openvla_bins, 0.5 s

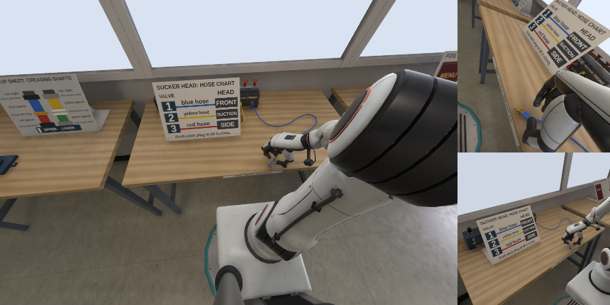R 220 41 753, -6 61 79, -76 -54 36, 14, tips 24 41 155, 25 92 157, 9 62 105, -14 57 94, -30 56 84. Base. Camera 1518, 0 -56 -83

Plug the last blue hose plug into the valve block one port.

128 142 148 128 127 127 26 128 128 128 128 128 128 128 128 128 128 128 128 128 128 128 128 128 128
